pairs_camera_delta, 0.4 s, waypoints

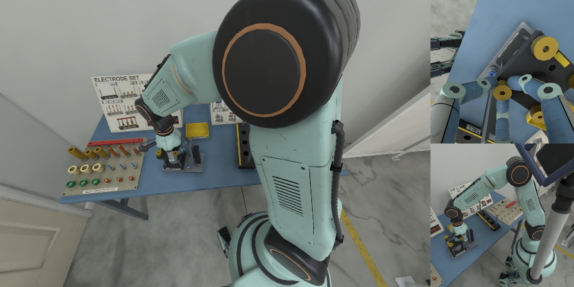R -167 43 600, 0 59 81, -11 -81 58, 18, tips 0 -16 147, 14 9 146, -16 10 146. Base. Head -24 54. Camera 1520, 0 -58 -81

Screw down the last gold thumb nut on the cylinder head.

rotation rx=+0.0 ry=-0.1 rz=-0.1 grip=+5 thumb thumb_x=+0 thumb_y=-3 thumb_z=+0 index index_x=+3 index_y=+2 index_z=+0 middle middle_x=-3 middle_y=+2 middle_z=+0 | base forward=+0 left=+0 turn_left=+0.0
